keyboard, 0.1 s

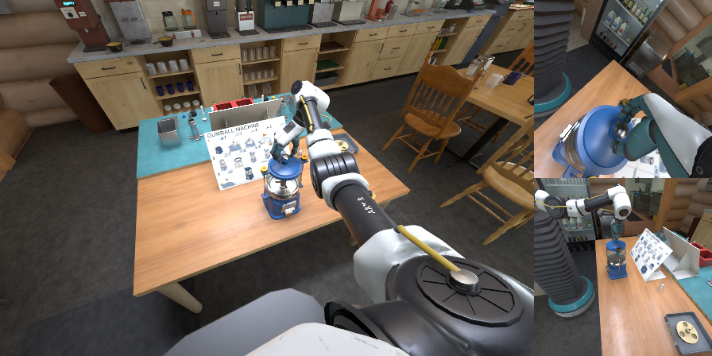R 70 523 576, 0 100 0, -91 0 -41, 39, tips 15 20 124, 23 73 125, 6 73 125, -10 40 66, -21 40 59. Base. Head -25 48. Camera 839, 0 75 67, 100 0 0

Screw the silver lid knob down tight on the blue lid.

> w1 x5 thumb 0 2 0 index 0 -3 0 middle 0 -3 0
